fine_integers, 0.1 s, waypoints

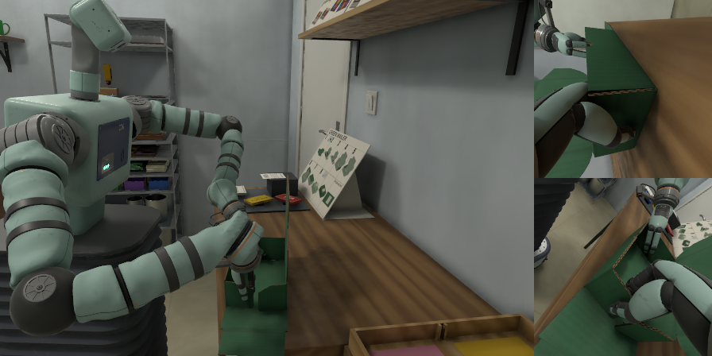R 448 -226 836, 9 0 -100, 4 100 0, 0, tips 13 33 104, 17 43 106, 2 42 105. L 474 -7 823, 66 -1 -76, -8 99 -9, 5, tips 12 -32 104, 18 -49 105, 4 -51 105. Camera 490 -896 1276, 0 96 -27, 100 1 2
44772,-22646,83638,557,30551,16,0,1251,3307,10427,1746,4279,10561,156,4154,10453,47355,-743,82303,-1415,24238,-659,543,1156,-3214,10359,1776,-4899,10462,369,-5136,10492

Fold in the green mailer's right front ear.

44865,-22577,83268,548,30719,16,16,1676,6397,8736,1549,2041,9351,395,3233,9962,47461,-577,81757,-1377,23967,-670,0,1380,-4236,10053,1737,-4352,10274,374,-4765,10345
